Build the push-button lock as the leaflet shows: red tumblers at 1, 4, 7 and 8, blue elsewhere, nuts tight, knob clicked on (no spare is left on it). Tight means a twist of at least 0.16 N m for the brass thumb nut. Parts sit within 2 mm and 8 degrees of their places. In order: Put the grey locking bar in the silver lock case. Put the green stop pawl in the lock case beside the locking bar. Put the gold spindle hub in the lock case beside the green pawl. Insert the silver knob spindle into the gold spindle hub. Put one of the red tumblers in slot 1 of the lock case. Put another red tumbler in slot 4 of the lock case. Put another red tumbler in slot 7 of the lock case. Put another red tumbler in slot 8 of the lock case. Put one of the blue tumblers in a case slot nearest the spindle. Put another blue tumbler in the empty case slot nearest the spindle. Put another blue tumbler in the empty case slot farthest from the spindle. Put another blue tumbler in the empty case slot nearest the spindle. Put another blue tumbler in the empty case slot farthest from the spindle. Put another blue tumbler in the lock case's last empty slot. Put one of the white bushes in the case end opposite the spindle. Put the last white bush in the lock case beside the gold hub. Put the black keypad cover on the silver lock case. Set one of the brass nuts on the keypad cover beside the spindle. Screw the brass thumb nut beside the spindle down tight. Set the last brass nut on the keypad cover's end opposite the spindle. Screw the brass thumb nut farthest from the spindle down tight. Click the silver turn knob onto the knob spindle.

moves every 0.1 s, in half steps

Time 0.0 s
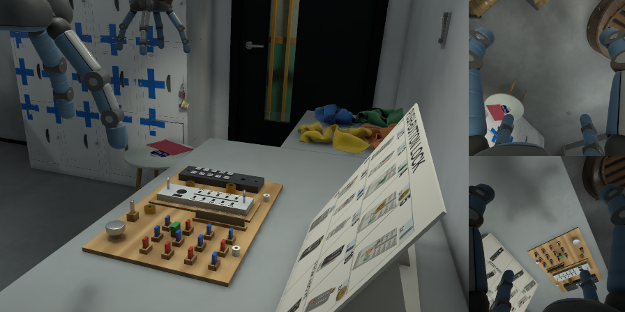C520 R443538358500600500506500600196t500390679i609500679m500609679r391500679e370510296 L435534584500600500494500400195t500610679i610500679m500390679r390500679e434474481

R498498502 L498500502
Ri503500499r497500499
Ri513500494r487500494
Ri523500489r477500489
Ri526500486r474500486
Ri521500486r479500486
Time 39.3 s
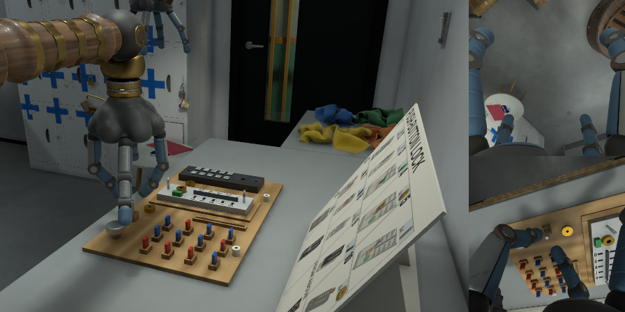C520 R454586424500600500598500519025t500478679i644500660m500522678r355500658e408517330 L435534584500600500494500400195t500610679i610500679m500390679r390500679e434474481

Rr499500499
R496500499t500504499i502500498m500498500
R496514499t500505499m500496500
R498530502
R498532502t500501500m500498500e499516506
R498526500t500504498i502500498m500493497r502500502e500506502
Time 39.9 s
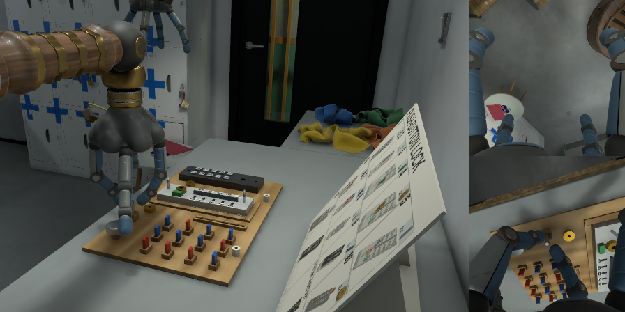C520 R454592424500600500598500519017t500483678i643500660m500519679r354500658e408520331 L435534584500600500494500400195t500610679i610500679m500390679r390500679e434474481

R498512500t500501500i503500497m500498500r499500500e500504502
R498502500t500503498i503500498m500495497r501500501
Rt500508496i499500500m500488494r504500504
Rt500501500i503500497m500499500r500500499
Rt500503499i498500502m500495498r501500500
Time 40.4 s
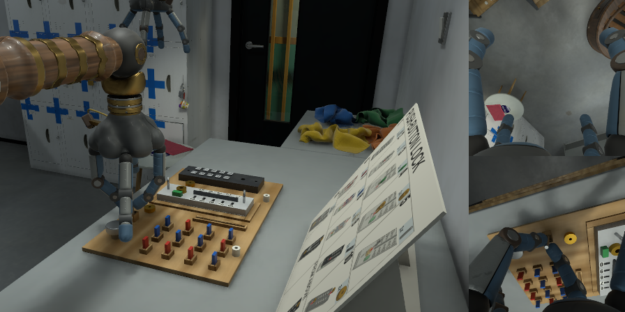C520 R454593424500600500598500519005t500487676i642500660m500512676r358500661e408520331 L435534584500600500494500400195t500610679i610500679m500390679r390500679e434474481

Rt500506497i492500506m500491495r506500504
Rt500505497i492500506m500493496r508500506
R500498502t500503498i492500506m500495497r508500506
Rt500502499i492500505m500497499r508500505
Rt500501500i492500505m500498500r508500505
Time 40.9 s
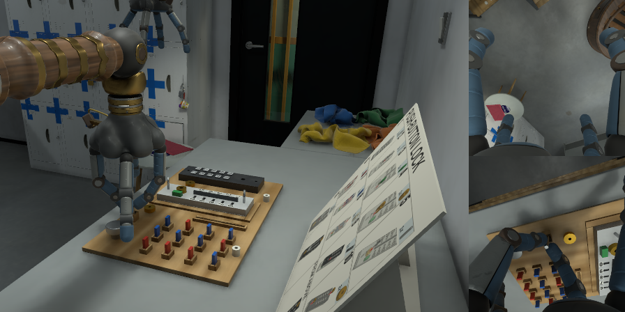C520 R454593424500600500598500519004t500487676i633500668m500511676r366500667e408520331 L435534584500600500494500400195t500610679i610500679m500390679r390500679e434474481

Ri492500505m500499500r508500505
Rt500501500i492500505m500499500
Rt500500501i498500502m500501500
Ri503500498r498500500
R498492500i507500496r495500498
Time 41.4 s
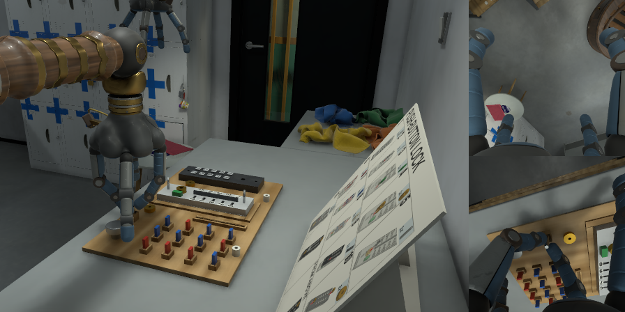C520 R454593424500600500598500519007t500487678i626500672m500513677r373500671e408520331 L435534584500600500494500400195t500610679i610500679m500390679r390500679e434474481

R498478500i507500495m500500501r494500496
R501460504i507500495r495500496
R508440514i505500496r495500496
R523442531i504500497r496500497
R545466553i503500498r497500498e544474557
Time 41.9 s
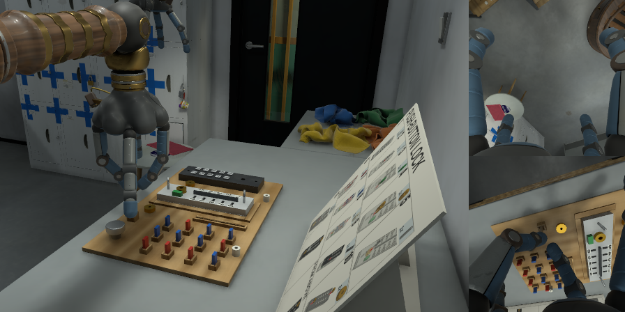C520 R457582427500600500598500519007t500487678i635500666m500513678r365500666e411515334 L435534584500600500494500400195t500610679i610500679m500390679r390500679e434474481

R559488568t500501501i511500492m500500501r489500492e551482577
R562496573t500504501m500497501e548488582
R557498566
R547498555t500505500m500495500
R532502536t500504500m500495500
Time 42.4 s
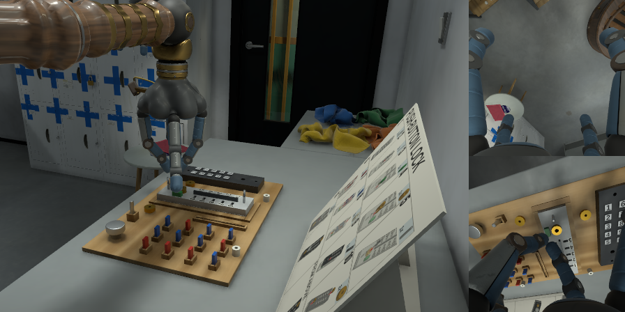C520 R473581445499600500598501519000t500491679i645500659m500510679r355500658e423511354 L436534584500600500494500400195t500610679i610500679m500390679r390500679e434474481

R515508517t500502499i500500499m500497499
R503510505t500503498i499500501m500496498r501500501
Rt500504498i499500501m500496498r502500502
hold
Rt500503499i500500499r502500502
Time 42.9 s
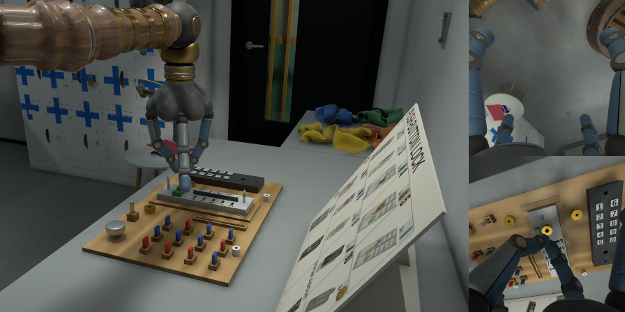C520 R475582447500600500598500519000t500493679i643500661m500509680r356500660e424512357 L435534584500600500494500400195t500610679i610500679m500390679r390500679e434474481

Ri499500500
R495496495t500502499m500497498
R488490488t500497499i503500498m500501499r499500499
R475490471t500490501i504500497m500506499r497500497
R456494451t500489501i503500497m500508499e477502447
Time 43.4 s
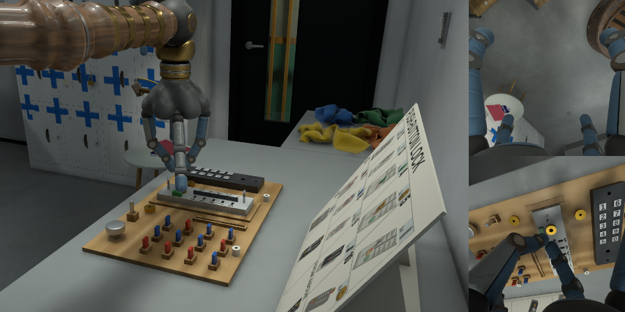C520 R472581444500600500598500519002t500489679i645500658m500510678r357500660e422512353 L435534584500600500494500400195t500610679i610500679m500390679r390500679e434474481

R442498438t500494500e468506433
R436498431i504500497m500504501e459510425
R438504431i503500497e456512429
R444514439i504500496e458514439
R459522456500498502500e469516460
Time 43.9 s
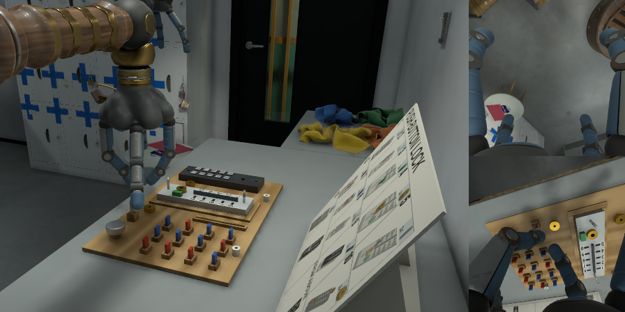C520 R457582427501600500598499519015t500483679i645500658m500517679r354500658e411514333 L435534584500600500494500400195t500610679i610500679m500390679r390500679e434474481

R478524478i501500499
R491520492
hold
hold
hold
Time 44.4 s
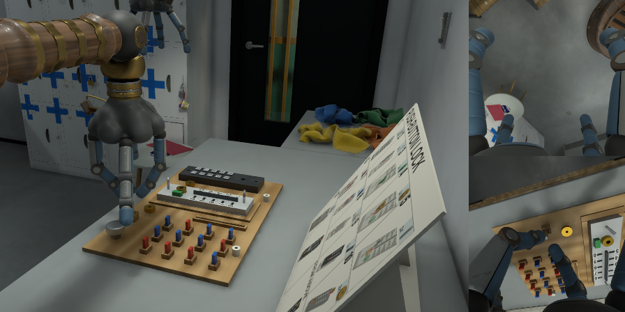C520 R454586424500600500598500520015t500483679i646500657m500517679r354500658e408517330 L435534584500600500494500400195t500610679i610500679m500390679r390500679e434474481

hold
R496516499500502500500
R496530499
R496532499
R498524500
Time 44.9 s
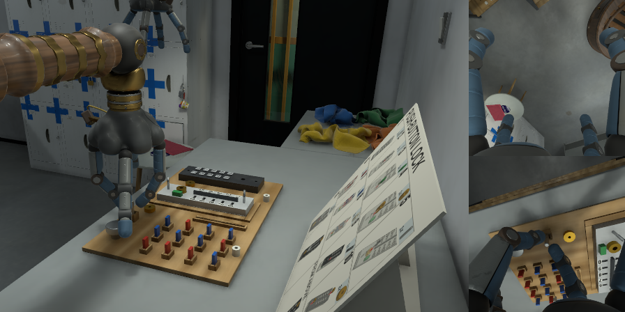C520 R454592424500600500598500519015t500483679i646500657m500517679r354500658e407520331 L435534584500600500494500400195t500610679i610500679m500390679r390500679e434474481

R498512500
hold
R498500500
hold
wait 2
Rt500505500m500495500
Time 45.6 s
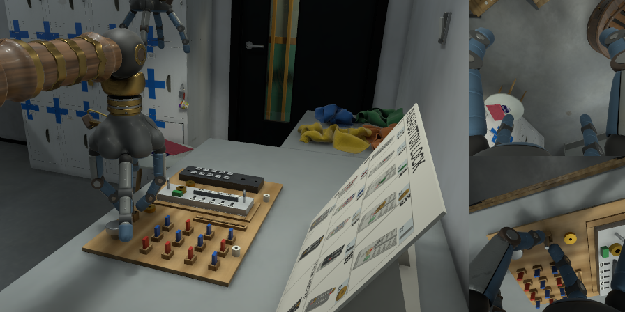C520 R454594424500600500598500519014t500483679i646500657m500517679r354500658e407521331 L435534584500600500494500400195t500610679i610500679m500390679r390500679e434474481

hold
Rt500506500m500494500
Rt500506500m500494500
Rt500502499m500496498
Rt500502497i496500504m500495496r504500504
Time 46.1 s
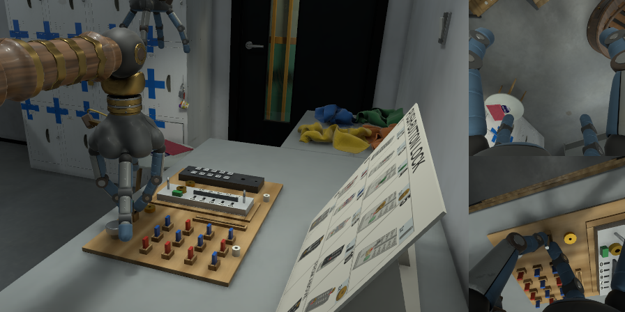C520 R454593424500600500598500519005t500488680i646500658m500513680r355500658e407521331 L435534584500600500494500400195t500610679i610500679m500390679r390500679e434474481

Ri494500505r507500506
Ri492500506
Rt500503499i495500504r503500503
Ri495500504m500497498r503500502
hold
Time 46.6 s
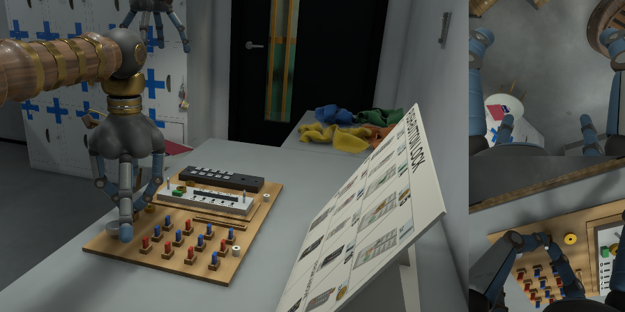C520 R454594424500600500598500519005t500488679i637500665m500512679r362500664e407521331 L435534584500600500494500400195t500610679i610500679m500390679r390500679e434474481

R498490500
R498476500i498500501m500496498r503500502e506484501
R501458504e511474504
R508440514e520468514
R525444531
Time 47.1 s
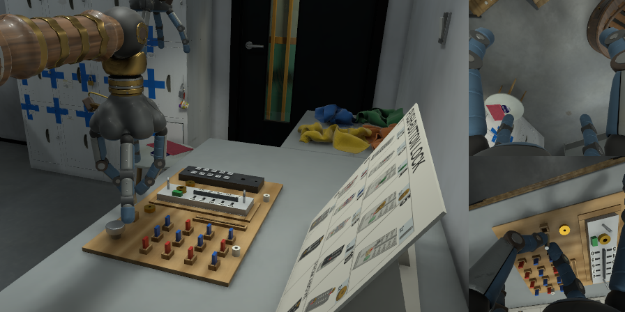C520 R456583426500600500598500519005t500488679i634500667m500513679r365500666e409516331 L435534584500600500494500400195t500610679i610500679m500390679r390500679e434474481

R547466555
R559488568
R562496573e548488582
R557498566
R549498556
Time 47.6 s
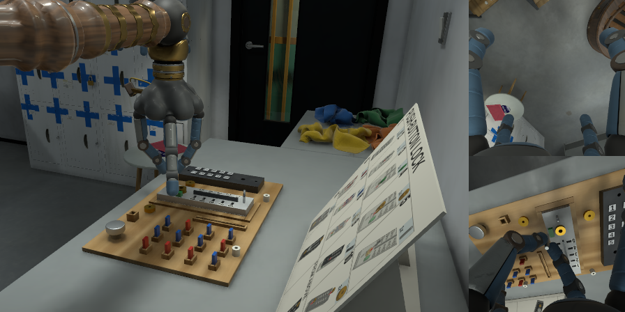C520 R471581443499600500598501519005t500488679i634500667m500513679r366500667e421512350 L436534584500600500494500400195t500610679i610500679m500390679r390500679e434474481

R531502538
R515508517
R505510505
R500506500
hold
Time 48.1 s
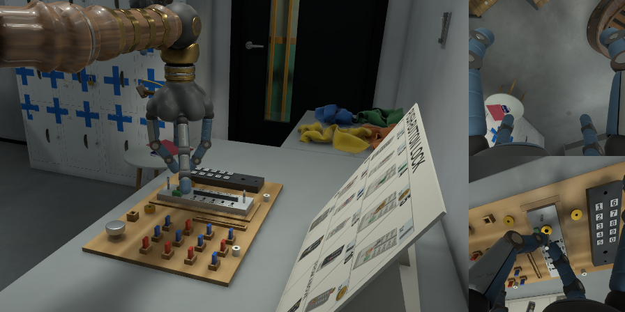C520 R475583447500600500598500519005t500488679i634500667m500513679r366500667e424513357 L435534584500600500494500400195t500610679i610500679m500390679r390500679e434474481

R498498498500500498500
hold
R498502500
R496508499
R496514499500500502500
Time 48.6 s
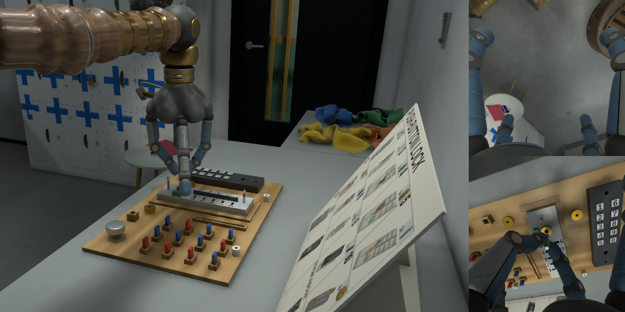C520 R475584447500600500598500519005t500488679i634500667m500513679r366500667e423513356 L435534584500600500494500400195t500610679i610500679m500390679r390500679e434474481

R496514499
R498510500
R498504500
hold
hold
hold
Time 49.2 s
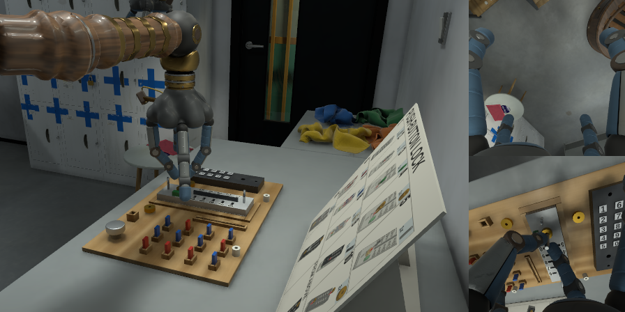C520 R475586447499600500598501519005t500488679i634500667m500513679r366500667e423515357 L435534584500600500494500400195t500610679i610500679m500390679r390500679e434474481

R498498500498500502500
hold
R496500499
R496504499
R498510500
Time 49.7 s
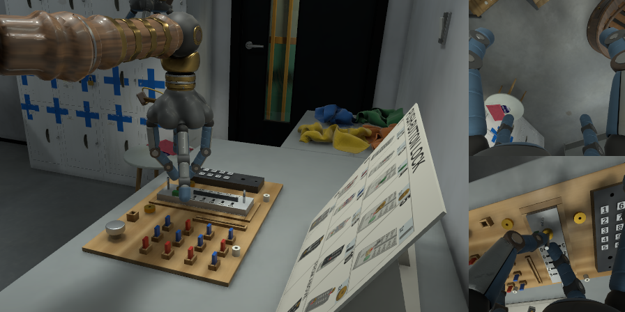C520 R475587447499600499598502519005t500488679i634500667m500513679r366500667e424515358 L435534584500600500494500400195t500610679i610500679m500390679r390500679e434474481

R498516500e501506506
R498518500e500502502
R498516500e499508504
Re499508504
R498502500
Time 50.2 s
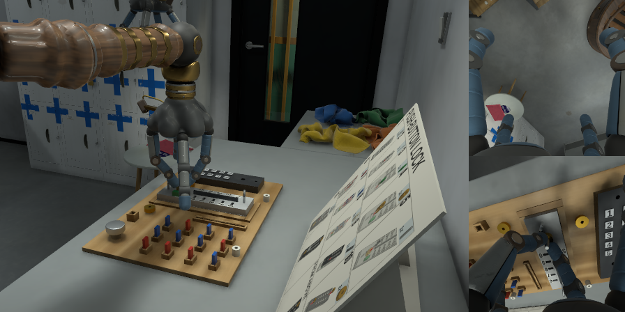C520 R475591448499600499598502519005t500488679i634500667m500513679r366500667e423516358 L435534584500600500494500400195t500610679i610500679m500390679r390500679e434474481

R498498498
hold
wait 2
Rt500501499m500498499
Rt500499500m500499500
Rm500501500
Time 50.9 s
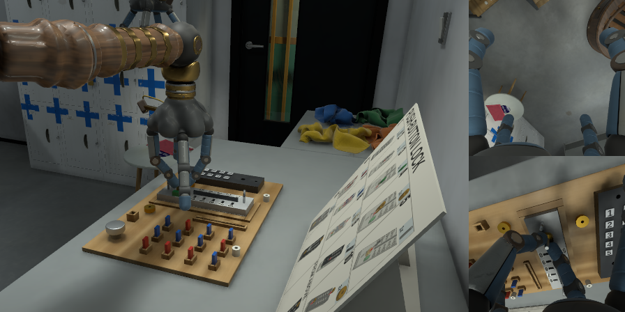C520 R475591447499600499598502519006t500488679i634500667m500513679r366500667e423516358 L435534584500600500494500400195t500610679i610500679m500390679r390500679e434474481

Rt500499500m500502500
Rt500498500m500503500
hold
Rt500498500i504500497m500501500r496500497
Ri508500494r492500494
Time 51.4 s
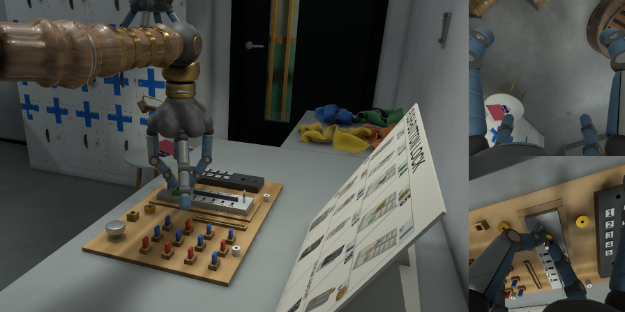C520 R475591447499600499598502519011t500485679i635500666m500516679r365500666e423516358 L435534584500600500494500400195t500610679i610500679m500390679r390500679e434474481

R498490500i509500493r491500493
R498476498i507500494r493500494
R502468480500506500500i505500496
R510470449500516500500r497500498
R514480423500530500500e481494450
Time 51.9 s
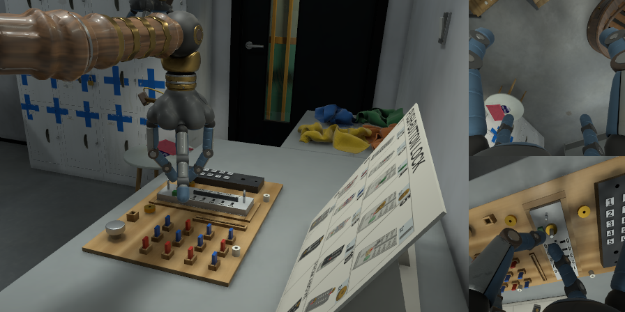C520 R476585442499600499599501513012t500485679i645500658m500516679r355500658e422514354 L435534584500600500494500400195t500610679i610500679m500390679r390500679e434474481

R519490408502544498500e474502442
R520498402500552498500e470506442
R521504400500552498500e469508445
R517518418500538498500
R510540445500520500500
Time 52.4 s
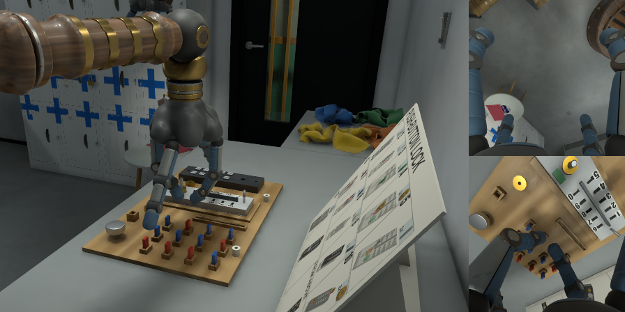C520 R482586417500600500596500471012t500485679i646500658m500516679r354500658e414516338 L435534584500600500494500400195t500610679i610500679m500390679r390500679e434474481

R505548472
R502538490
R498520500
hold
hold
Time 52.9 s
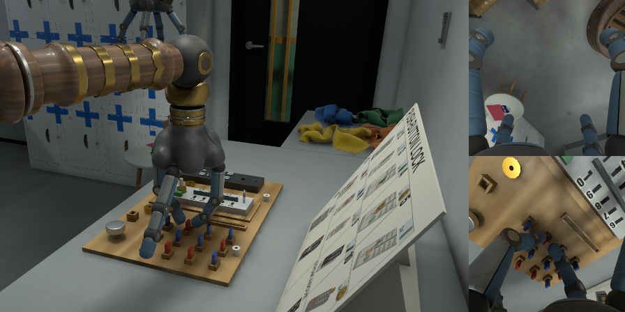C520 R483595414500600500595500468012t500485679i646500658m500516679r354500658e412521337 L435534584500600500494500400195t500610679i610500679m500390679r390500679e434474481

hold
hold
hold
R500500500
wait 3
Rt500505500m500494500
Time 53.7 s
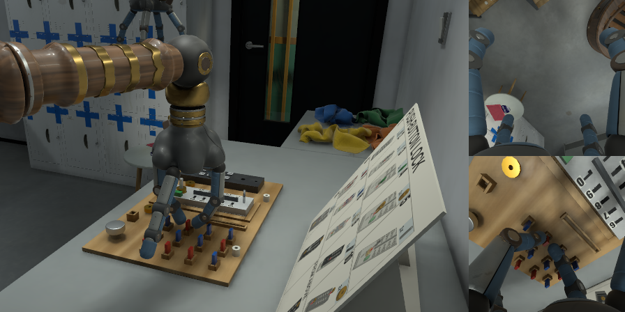C520 R483595414500600500595500468011t500485679i646500658m500516679r354500658e412521337 L435534584500600500494500400195t500610679i610500679m500390679r390500679e434474481

hold
Rt500506500m500494500
Rt500506499m500493499
Rt500502498i499500501m500496497r501500501
Rt500501498i497500503m500496497r502500502
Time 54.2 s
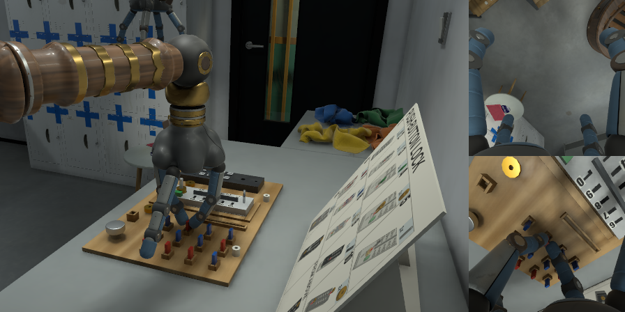C520 R483595414500600500595500468002t500489679i645500658m500511680r354500658e412521337 L435534584500600500494500400195t500610679i610500679m500390679r390500679e434474481

Ri495500504r503500503
Rm500497498
hold
R498488500i498500501r502500501
R498472502e506482501
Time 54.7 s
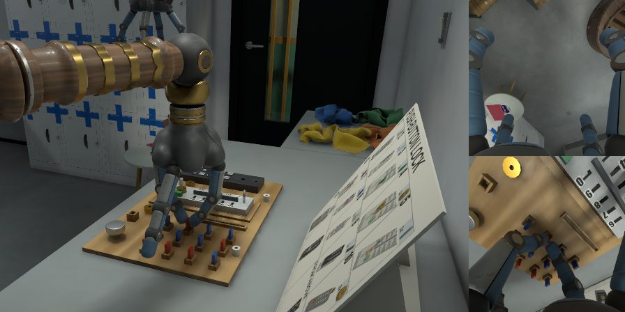C520 R483593414500600500595500468002t500489679i639500663m500511679r359500661e412520337 L435534584500600500494500400195t500610679i610500679m500390679r390500679e434474481

R506454511i499500501r502500501
R519438528r502500502
R536446549
R552470569498502500500e548478582
R562490581498504500500e550482601
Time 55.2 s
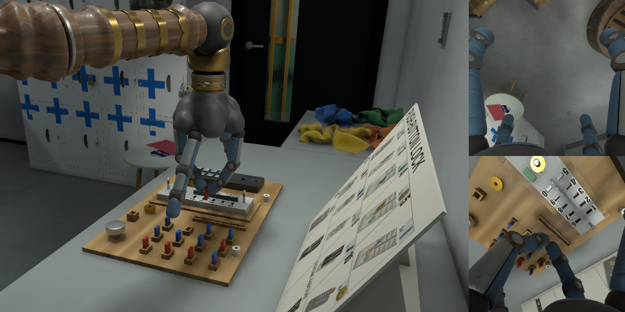C520 R492582426499600500595500467002t500489679i639500663m500511679r361500663e420513347 L435534584500600500494500400195t500610679i610500679m500390679r390500679e434474481

R563498585500504498500e547488608
R557508576e536492600
R544522557
R526530533
R510528514
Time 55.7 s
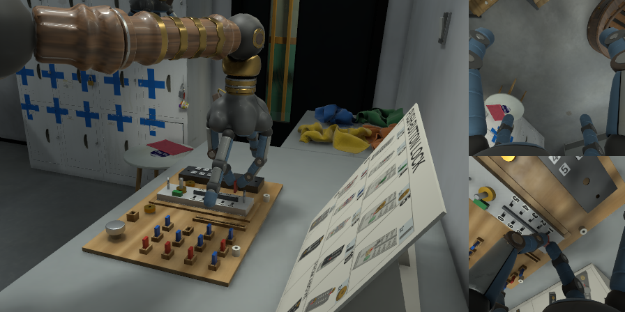C520 R505587441499600500594501466002t500489679i639500663m500511679r361500663e428512370 L435534584500600500494500400195t500610679i610500679m500390679r390500679e434474481

R502518500
R498508498500502498500
hold
R496498499500500498500
hold
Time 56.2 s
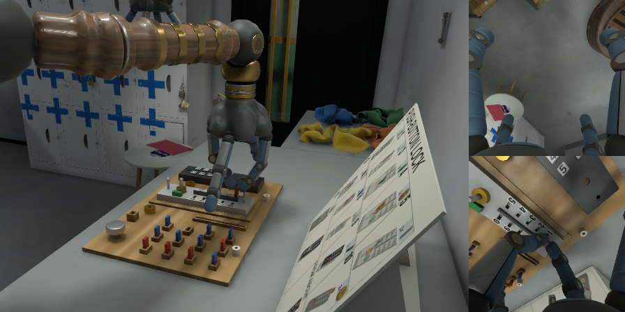C520 R505589441500600500594499465002t500489679i639500663m500511679r361500663e428513371 L435534584500600500494500400195t500610679i610500679m500390679r390500679e434474481

R498498500
R498500500500498500500
R498500500500496500500
R498502500500496500500
R498502500
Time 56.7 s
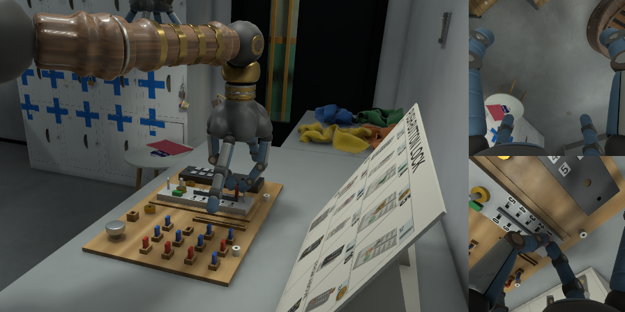C520 R505590442500600500595500468002t500489679i639500663m500511679r361500663e428513371 L435534584500600500494500400195t500610679i610500679m500390679r390500679e434474481

R496504499
R496508499
R498512498
R498514498
R498512500
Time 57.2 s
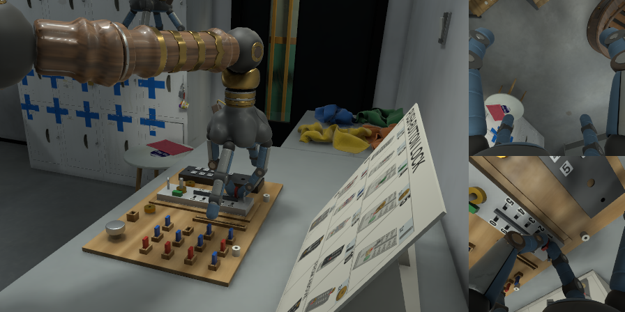C520 R505593441500600500595500468002t500489679i639500663m500510679r361500663e427515371 L435534584500600500494500400195t500610679i610500679m500390679r390500679e434474481

hold
hold
hold
Rt500502499m500498499
hold
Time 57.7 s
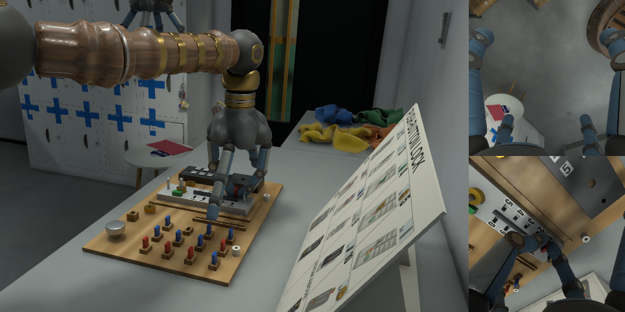C520 R505593442500600500595500468002t500489679i639500663m500510679r361500663e427516371 L435534584500600500494500400195t500610679i610500679m500390679r390500679e434474481

R496498497
hold
hold
hold
R496494499
R496492499
